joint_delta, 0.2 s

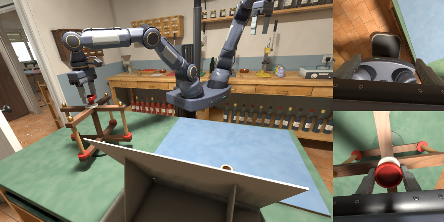R joints 80 32 -23 40 15 90 41, 61 -776 260, 0 0 -100, 68 -73 0, 51. L joints -46 27 2 60 -15 108 45, 378 -8 469, 0 0 -100, 0 -100 0, 110. Torso joints 594. Base. Camera 765 -881 459, -74 53 -42, 61 79 -7

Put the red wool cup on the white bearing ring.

R489506461496528505748490 L500499500501500500500500 B500500500
